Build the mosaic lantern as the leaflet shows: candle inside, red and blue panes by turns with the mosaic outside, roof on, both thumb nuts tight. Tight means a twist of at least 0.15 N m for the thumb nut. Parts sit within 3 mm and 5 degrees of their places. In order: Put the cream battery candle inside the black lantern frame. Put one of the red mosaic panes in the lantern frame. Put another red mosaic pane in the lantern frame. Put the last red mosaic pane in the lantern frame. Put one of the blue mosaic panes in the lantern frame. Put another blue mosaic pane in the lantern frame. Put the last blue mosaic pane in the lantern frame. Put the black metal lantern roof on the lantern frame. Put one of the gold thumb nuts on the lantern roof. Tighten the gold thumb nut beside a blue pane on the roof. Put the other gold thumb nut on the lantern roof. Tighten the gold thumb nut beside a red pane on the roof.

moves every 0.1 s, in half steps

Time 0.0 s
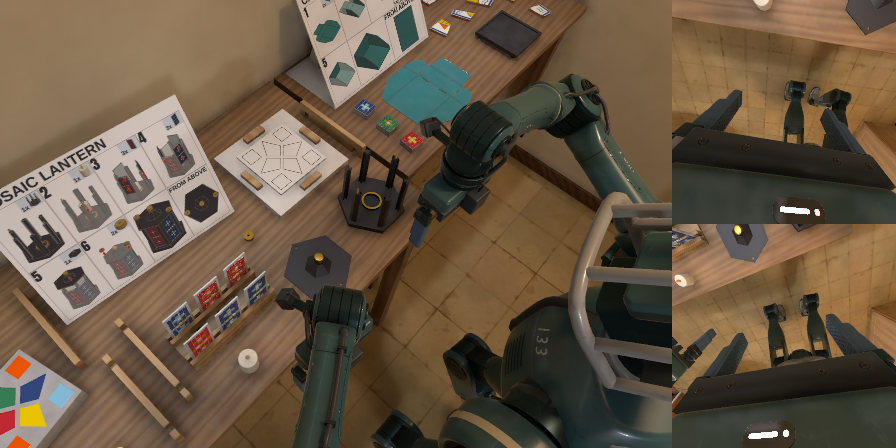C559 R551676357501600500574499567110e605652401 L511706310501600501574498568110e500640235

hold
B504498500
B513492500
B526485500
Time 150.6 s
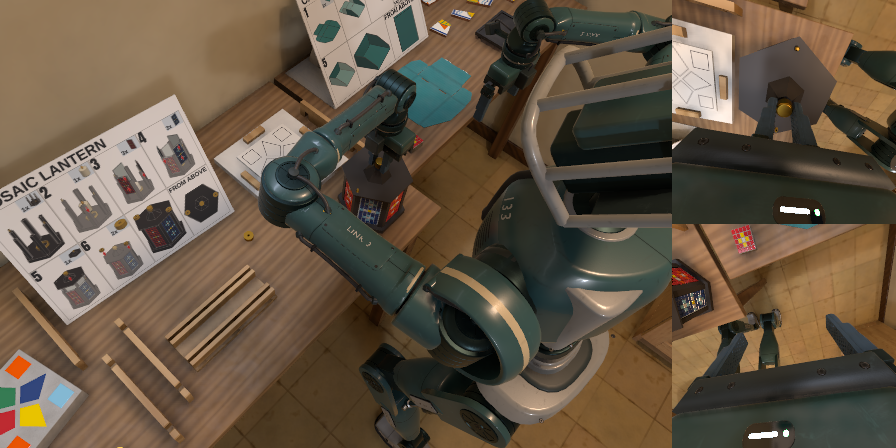C559 R598704450501600500574499567110e673659454 L536717415501600499574498433021e491656357

hold
hold
hold
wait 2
L502500500500500500519
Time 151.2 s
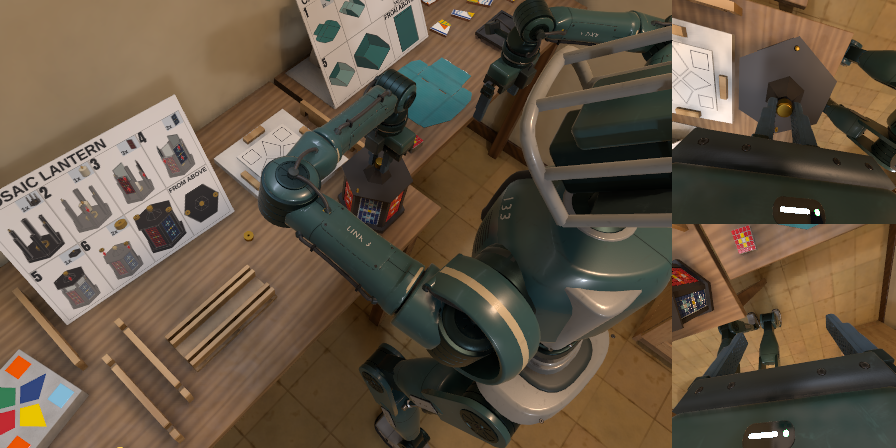C559 R598704450501600500575499567110e673659454 L536717415501600499574498433021e491656357

hold
hold
hold
hold
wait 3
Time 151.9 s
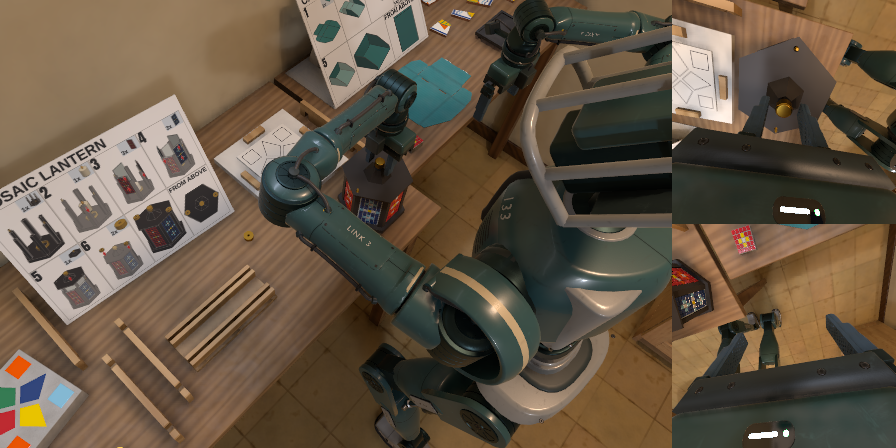C559 R598704450501600500575499567110e673659454 L536717415501600499574498433040e491656357

L498482500
L496464499
L485454495
L468456487
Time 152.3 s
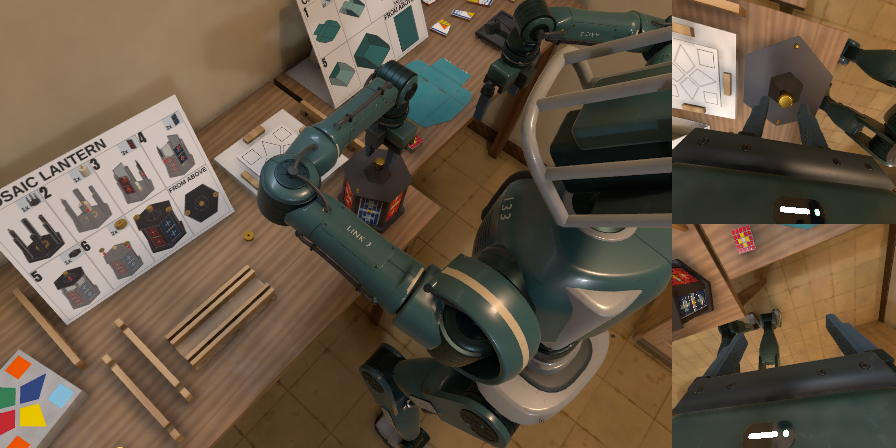C559 R598704450501600500575499567110e673659454 L535711415501600499574498433040e490654356

L443472479
L422492472
L411504469e466502441
L409506469
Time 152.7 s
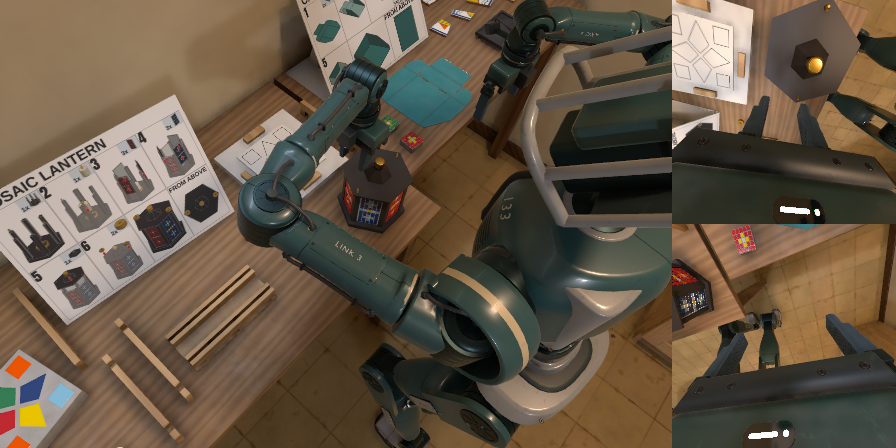C559 R598704450501600500575499567110e673659454 L519708409501600499574498433040e483653345

L409506467
L411506466
L413504466
L418504465e485502449
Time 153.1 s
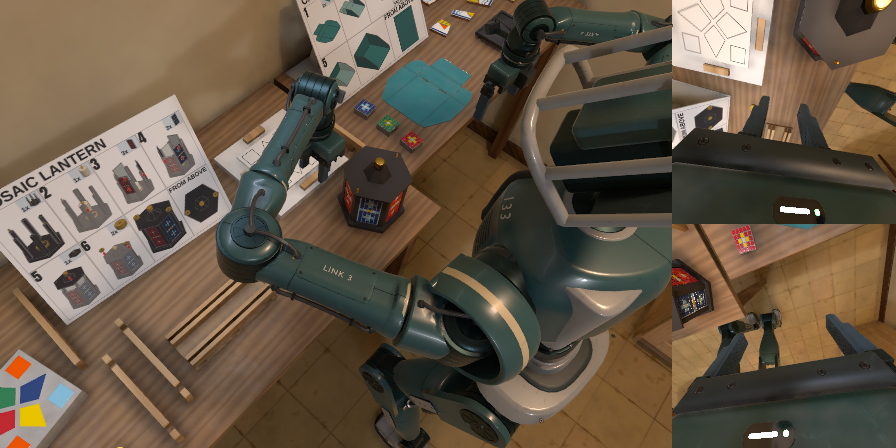C559 R598704450501600500574499567110e673659454 L499709402502600499574498433040e478655332

L415506466e488502454
L411506467e490506455
L411504469e492508461
L412502470500502500500e494504470
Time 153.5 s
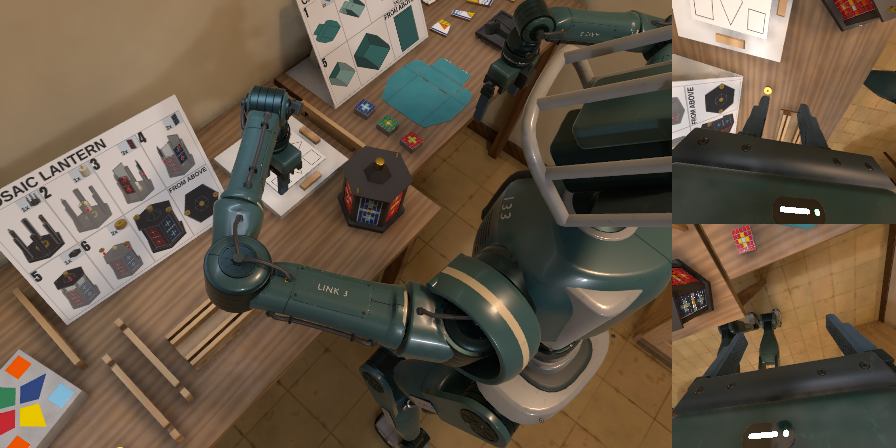C559 R598704450501600500575499567110e673659454 L480710395502600499574498433040e475656322

L422514472
L438532476
L462558485
L484580496
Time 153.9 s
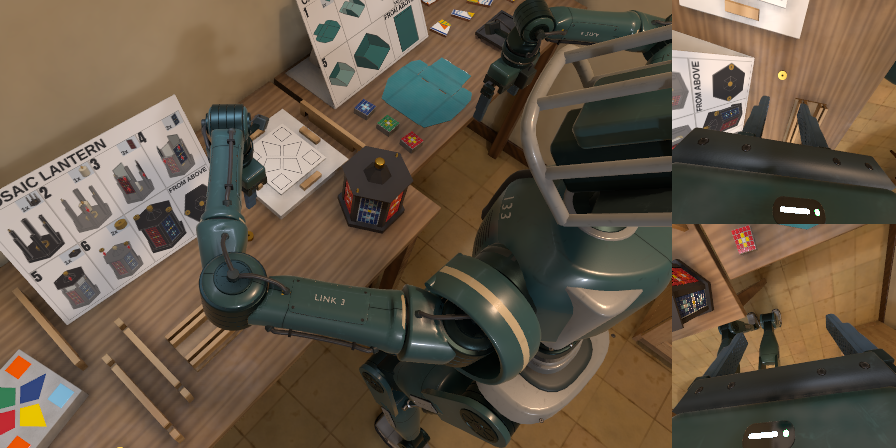C559 R598704450501600500574499567110e673659454 L466717391502600499573498432040e474660318

L498592500
L502596500e501532506
L502594502
L499588504
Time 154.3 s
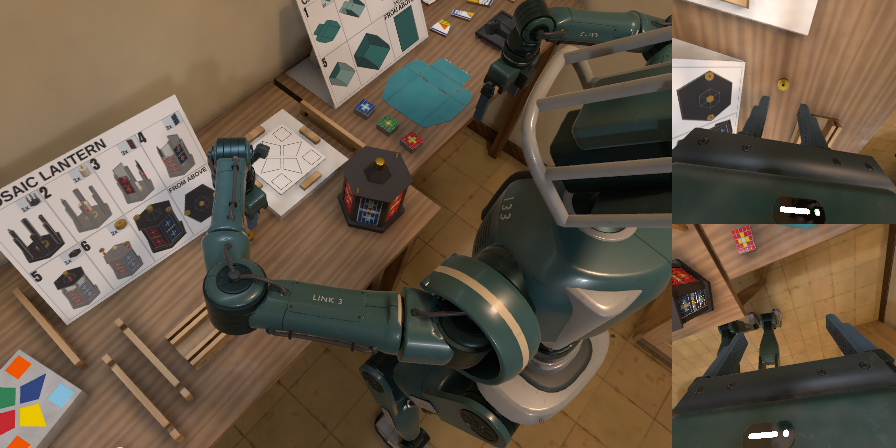C559 R598704450501600500575499567110e673659454 L466738391502600499574498432040e475668320

L500570502
L500546500
L500522500
hold
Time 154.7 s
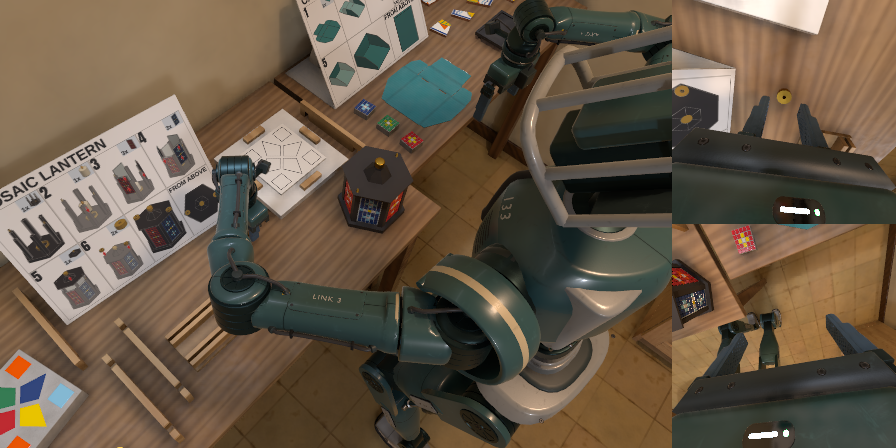C559 R598704450501600500575499567110e673659454 L466749391502600499574498432040e475673322

hold
hold
L502504500
L503510503500500500496
L503518503
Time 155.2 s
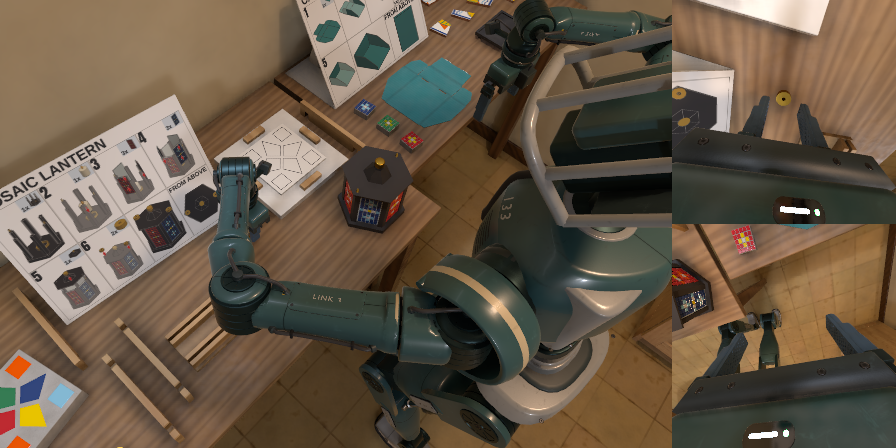C559 R598704450501600500575499567110e673659454 L466750391502600499574498432040e475674322

L502522502500500500494
L500524500
L500522500
L500518500
